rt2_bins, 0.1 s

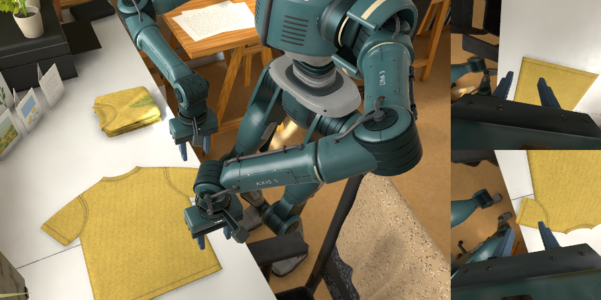R 377 14 143, 0 0 -100, 98 -21 0, 50. L 480 247 141, 0 0 -100, 98 -20 0, 51. Base. Camera 725 610 931, -40 -53 -75, -81 59 1

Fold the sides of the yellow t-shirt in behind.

0 128 128 122 128 128 128 145 129 128 122 128 128 128 146 128 128 128
